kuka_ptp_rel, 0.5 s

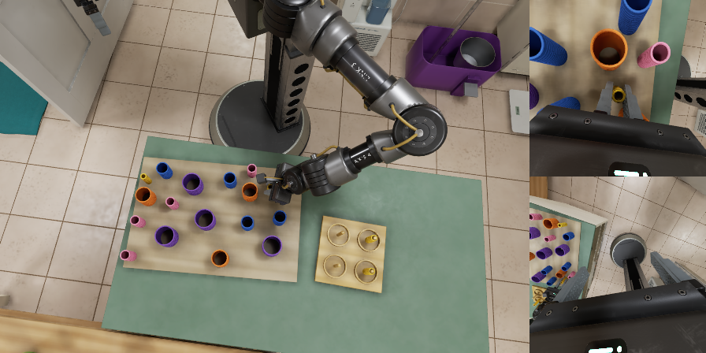R joints 134 -9 -108 86 -67 46 -172, 453 59 428, 0 0 -100, 0 -100 0, 110. L joints 95 115 -136 120 -36 -6 -133, 211 518 47, 31 -24 -92, -61 -79 0, 18. Torso joints 875. Camera 363 748 1101, -14 -25 -96, -91 41 3

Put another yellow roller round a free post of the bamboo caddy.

R: PTP_REL {A1 0.08, A2 0.05, A3 0.03, A4 0.02, A5 -0.03, A6 0.06, A7 -0.02}
L: PTP_REL {A1 -4.76, A2 3.41, A3 13.84, A4 5.43, A5 -8.72, A6 1.99, A7 4.56}
L: GRIP(9.0)
